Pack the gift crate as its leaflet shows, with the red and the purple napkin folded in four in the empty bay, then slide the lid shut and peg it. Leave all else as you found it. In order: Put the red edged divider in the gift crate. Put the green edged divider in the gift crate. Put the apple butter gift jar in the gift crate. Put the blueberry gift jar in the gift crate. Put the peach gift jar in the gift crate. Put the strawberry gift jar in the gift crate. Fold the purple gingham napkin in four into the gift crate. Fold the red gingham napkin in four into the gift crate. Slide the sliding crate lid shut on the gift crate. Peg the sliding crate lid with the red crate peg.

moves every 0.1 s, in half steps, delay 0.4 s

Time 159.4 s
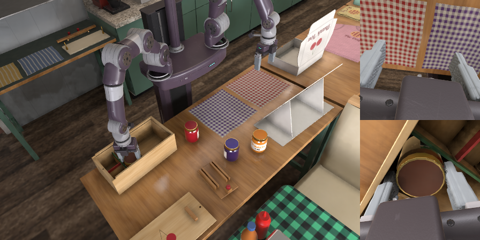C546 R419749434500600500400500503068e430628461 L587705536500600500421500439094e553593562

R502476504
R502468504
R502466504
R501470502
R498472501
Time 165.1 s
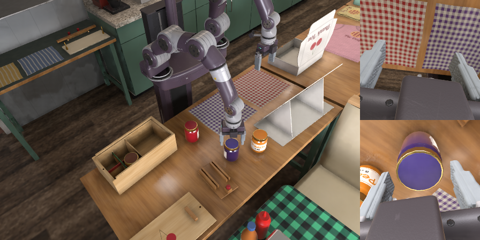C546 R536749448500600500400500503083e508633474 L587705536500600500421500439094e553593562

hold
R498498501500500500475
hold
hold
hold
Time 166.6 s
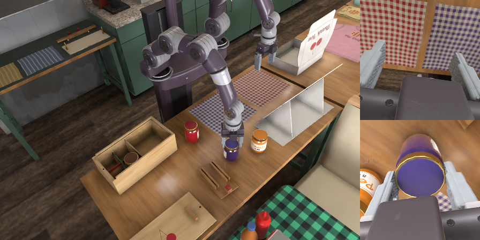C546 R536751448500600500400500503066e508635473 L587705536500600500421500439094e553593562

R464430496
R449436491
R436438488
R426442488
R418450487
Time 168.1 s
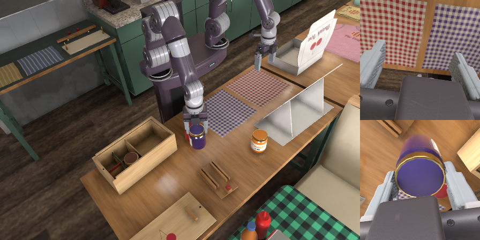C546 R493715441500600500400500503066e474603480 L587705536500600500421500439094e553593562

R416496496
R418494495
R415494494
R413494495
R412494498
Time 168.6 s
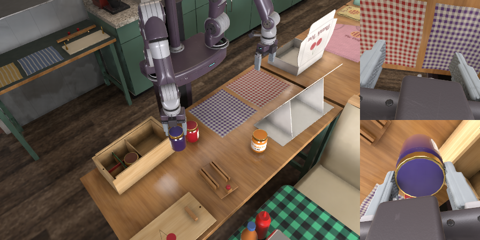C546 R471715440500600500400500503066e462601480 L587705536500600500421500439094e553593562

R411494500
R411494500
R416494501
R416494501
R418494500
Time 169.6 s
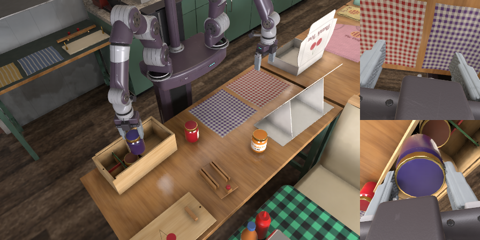C546 R424714438501600500400501503066e439603479 L587705536500600500421500439094e553593562

R426498494
R429504497
R437512500
R453514502
R471514503
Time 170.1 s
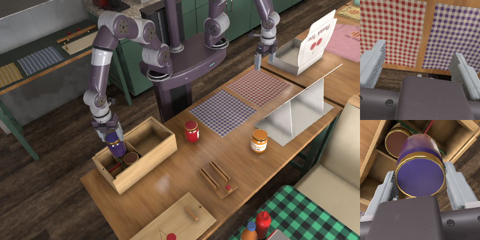C546 R403714436501600500400501504066e428608478 L587705536500600500421500439094e553593562

R488506503
R499498503
R501496502
hold
hold
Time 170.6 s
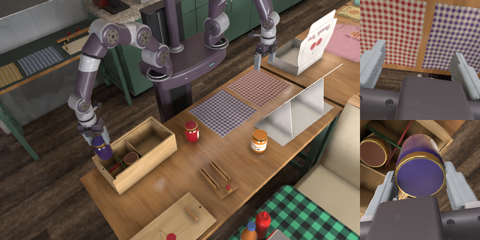C546 R390718436501600500400501504066e421613476 L586705536500600500421500439094e553593562

hold
R502494504
hold
R503494503
hold
hold
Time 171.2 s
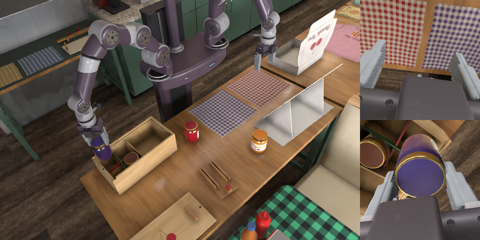C546 R390719436500600500400500504066e421613476 L586705536500600500421500439094e553593562

hold
R503502501
R503510501
R505518502500498500500
R505524502
R504528500
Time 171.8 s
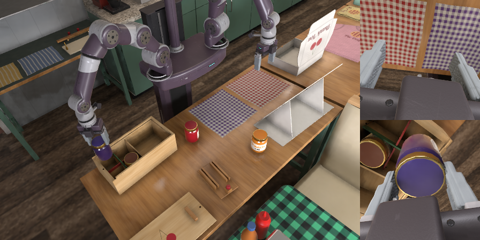C546 R390719436500600500400500504066e421613476 L587705536500600500421500439094e553593562

R503528501
R502530504
R502530506
R502530506
R502528504
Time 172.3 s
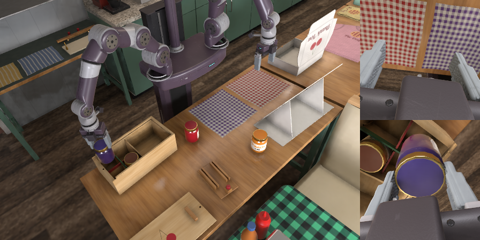C546 R391726436500600500400500503066e419618473 L587705536500600500421500439094e553593562

R503528501
R504526498
R504528500
R503526503
R503520503
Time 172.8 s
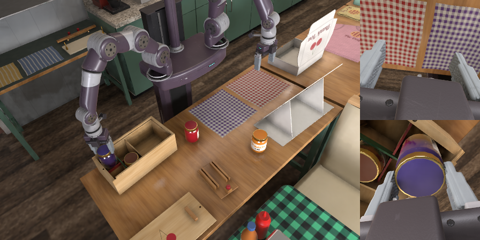C546 R391736436500600500400500503066e417624470 L587705536500600500421500439094e553593562

R503512503
hold
R501496502
hold
hold
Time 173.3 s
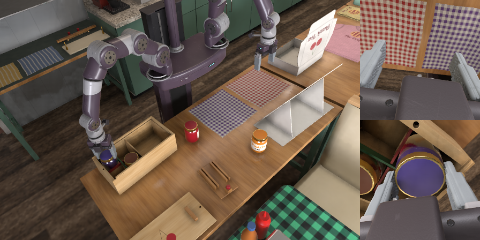C546 R392743436500600500400500503066e416628467 L587705536500600500421500439094e553593562

R501498502
R501504502
R501508502
R502508504
R502508504
R502506504
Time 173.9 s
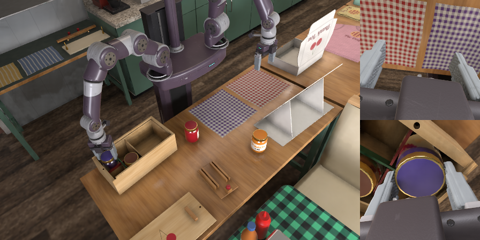C546 R392745436500600500400500503066e415630467 L587705536500600500421500439094e553593562

R499504503
R499502503
R501500502
R501500502
hold
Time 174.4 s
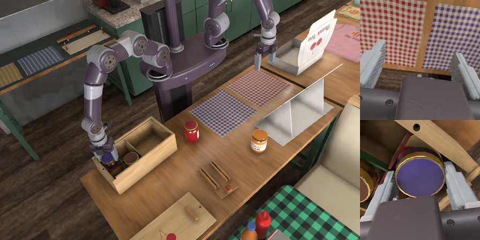C546 R392748436500600500400500503066e415632466 L587705536500600500421500439094e553593562

hold
hold
R503502503499500498514
R503500503499500498505
hold
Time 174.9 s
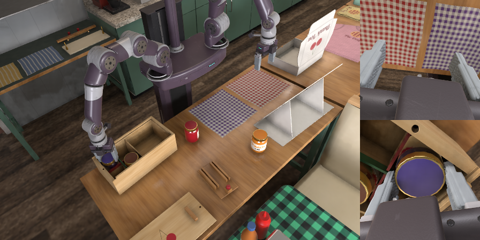C546 R392749436499600500400499503066e415633466 L587705536500600500421500439094e553593562

R500498500
R501488502
R502476504
R502470504
R501468502
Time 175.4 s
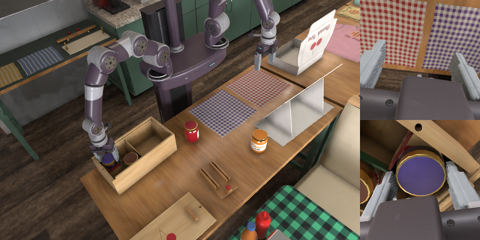C546 R392749436500600500400500503071e415633466 L587705536500600500421500439094e553593562

R502468499
R501472497
R502484499
R501494502
hold
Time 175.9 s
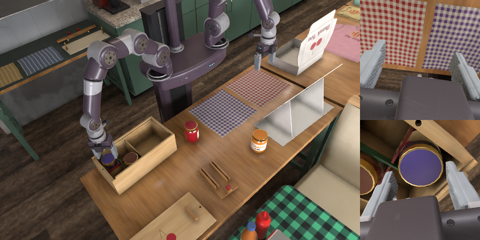C546 R392743436500600500400500503071e416628468 L587705536500600500421500439094e553593562

hold
R513480505500496500503
R528464505500492500509
R546456507500488500500
R560458508500482500500
R569472510500476500500
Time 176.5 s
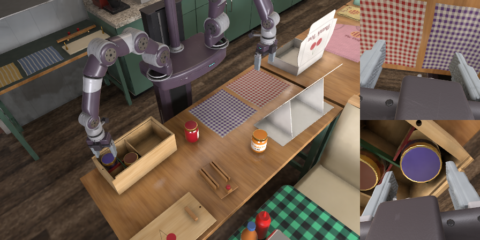C546 R393738436500600500400500502074e418625469 L586705536500600500421500439094e553593562

R574490512502472499500
R578498511502470499500
R579498508501472497505
R580500510499472498500
R581500512499470498500
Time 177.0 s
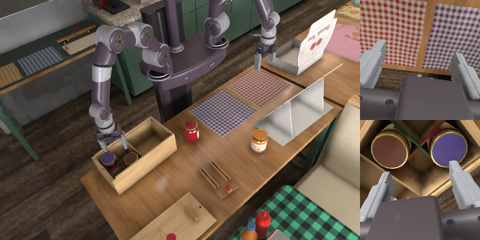C546 R410731438499600500401499483080e429615471 L587705536500600500421500439094e553593562

R583500513501470497500
R588500513501470497500
R590498512499472498500
R590496512499472498500
R589496517499470498500
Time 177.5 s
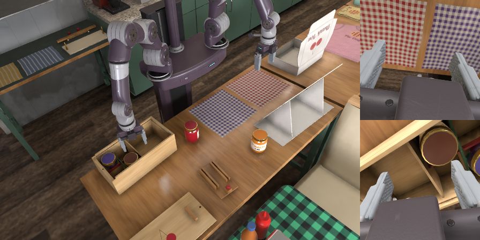C546 R429731440500600500409500459085e438612471 L587705536500600500421500439094e553593562

R591496520499470498504
R592498522501472497500e556494500 Le498500501
R594502521501470497500
R595502519501470497500
R596502516499470498500
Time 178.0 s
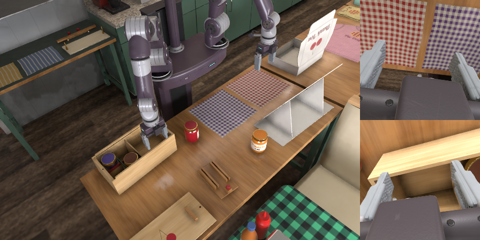C546 R456730444499600500425499433090e456609472 L587705536500600500421500439094e553593562

R596502516499472498500
R594504517501472497500
R592504513501470497500
R592502511501470497500
R591502516501470497500
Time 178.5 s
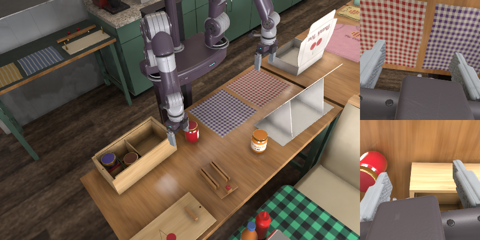C546 R482731448499600500447499415089e474609474 L587705536500600500421500439094e553593562

R590502518501470497504
R593500520499470498500
R597498518499472498500
R597502518501472497500
R598504515501470497500
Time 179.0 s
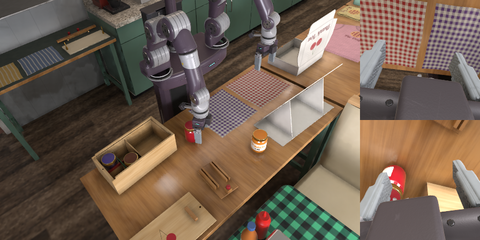C546 R507732452499600500472500404094e489613477 L587705536500600500421500439094e553593562

R596502512501470497500
R593500511501470497500
R588502513499472498500
R585506516498472496500
R584510515500476496500
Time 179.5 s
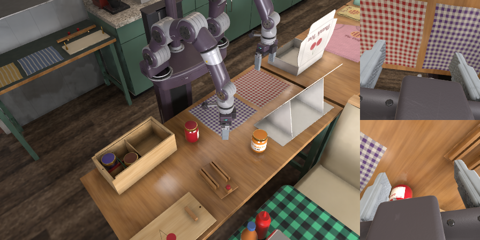C546 R531733456499600500497500400093e500617481 L587705536500600500421500439094e553593562

R585514512501482497500
R583522506499486498500
R574528499499488498500
R553524497499492498500
R534516499499496498500
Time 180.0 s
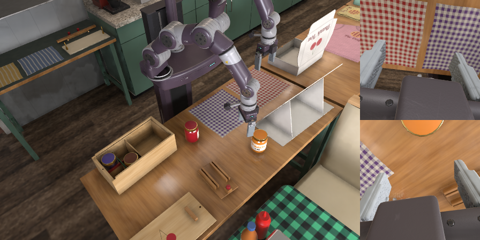C546 R558735459500600500523500403093e515629485 L587705536500600500421500439094e552593562

R515506500
hold
hold
hold
hold
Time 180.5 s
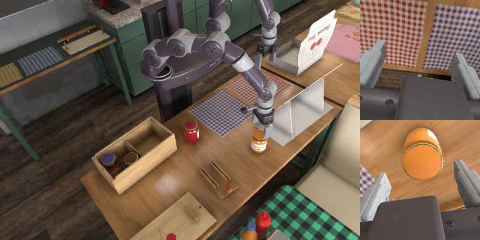C546 R571741459499600500529500404093e522640485 L587705536500600500421500439094e552593562

hold
R497500499
R495500498
R496498500
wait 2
R497502499
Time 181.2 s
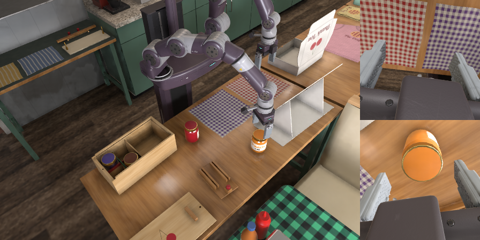C546 R571741459500600500529500404093e522641485 L587705536500600500421500439094e553593562

R497508499500498500496
R498516501
R500522500500500500497
R500522500
R498522501499500498497
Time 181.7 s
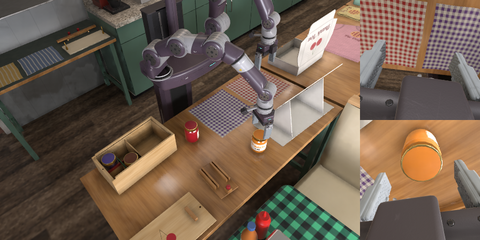C546 R571742459500600500530500405089e522642485 L587705536500600500421500439094e553593562

R497520499
R497520497
R499514498
R500508500
hold
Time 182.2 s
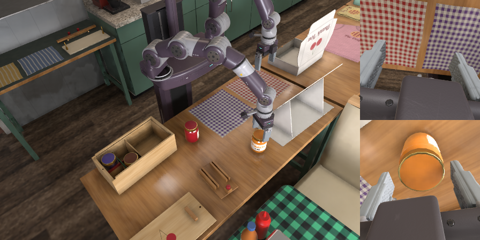C546 R571748459500600500530500405083e523647484 L587705536500600500421500439094e553593562

hold
R496498502500500500475
hold
hold
hold
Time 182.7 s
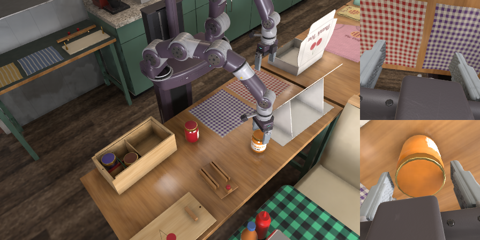C546 R571751458500600500530500405083e524649484 L587705536500600500421500439094e553593562

R497498499502500499490
hold
R498498501500500500500
hold
hold
hold
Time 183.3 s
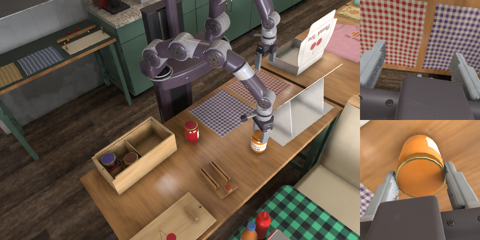C546 R571751458500600501530500405067e524649484 L587705536500600500421500439094e553593562

R496482502
R494464502
R494440500
R487424499
R480428498500502500500
R472442495500504500500
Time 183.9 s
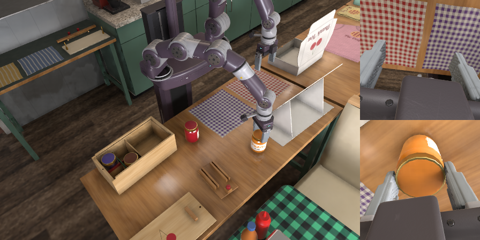C546 R571749459500600500530500405067e523646484 L587705536500600500421500439094e553593562

R458454492500506500500
R441458488500506500500
R429460486501506502500
R422460485501506502500
R413464484
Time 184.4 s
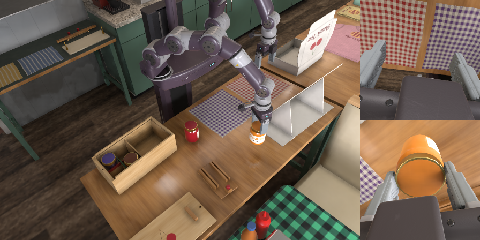C546 R566733458501600500528500404067e517631485 L587705536500600500421500439094e553593562

R407470485501504502500
R408474482501506502500
R412476481500506500500
R416480481501506502500
R423482482501506502500
